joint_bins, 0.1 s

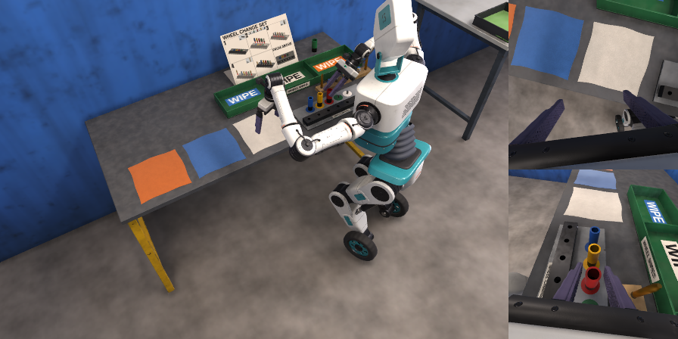R joints 109 60 -110 138 -99 37 18, 386 -56 900, 31 64 -71, 90 -44 0, 46. L joints 120 76 -88 105 -80 108 -149, 414 410 1019, 21 0 -98, 0 -100 0, 128. Torso joints 254. Base. Camera -493 1416 2264, 47 -46 -76, -76 -64 -8

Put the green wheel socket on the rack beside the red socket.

134 129 134 128 141 134 124 92 128 128 128 128 128 128 128 255 128 128 128 128
